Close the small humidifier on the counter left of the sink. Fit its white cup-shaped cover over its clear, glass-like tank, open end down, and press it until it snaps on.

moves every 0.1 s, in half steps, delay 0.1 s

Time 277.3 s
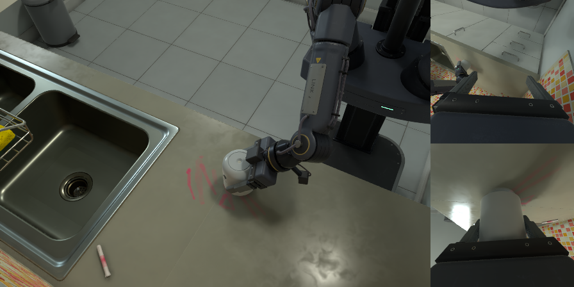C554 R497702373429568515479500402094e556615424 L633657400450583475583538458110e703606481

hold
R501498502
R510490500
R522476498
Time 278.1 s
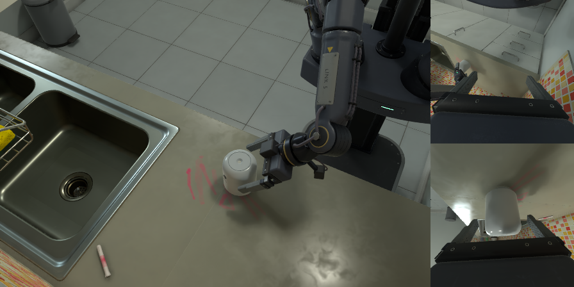C554 R506693371429568515479500402110e558610426 L633657400450583475583538458110e703606481

R548438493
R543442494
R530454497
R517472499
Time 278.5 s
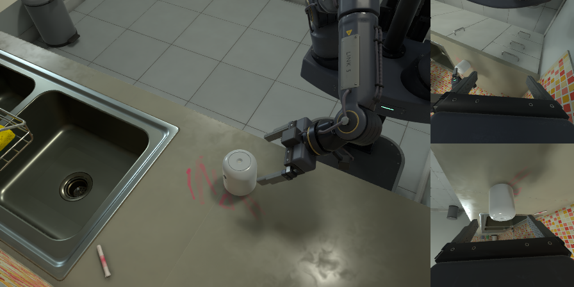C554 R516680369429568515479500402110e563606430 L633657400450583475583538458110e703606481

R507488499
hold
R500500503
hold
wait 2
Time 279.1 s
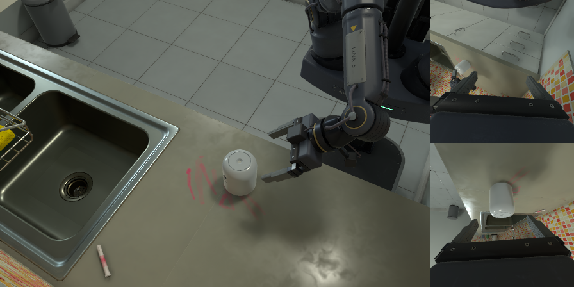C554 R517677368429568515479500402110e565605431 L633657400450583475583538458110e703606481

hold
R498498504
hold
hold
R498500501
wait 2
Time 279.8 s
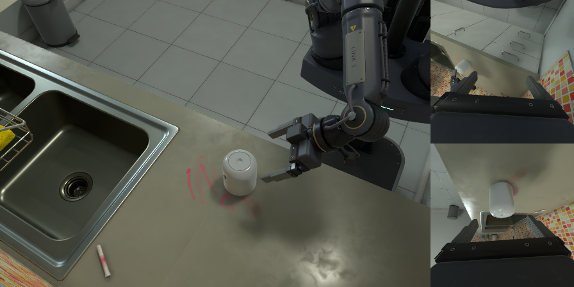C554 R517678368429568515479500402110e564605431 L633657400450583475583538458110e703606481

hold
hold
hold
hold
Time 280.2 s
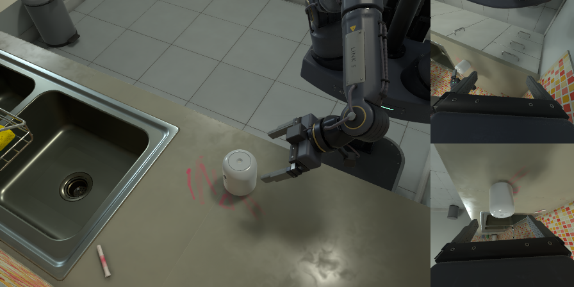C554 R517678368429568515479500402110e564605431 L633657400450583475583538458110e703606481

hold
hold
hold
hold
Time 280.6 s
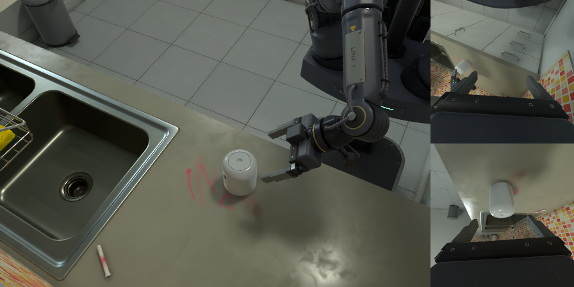C554 R517678368429568515479500402110e564605431 L633657400450583475583538458110e703606481

done
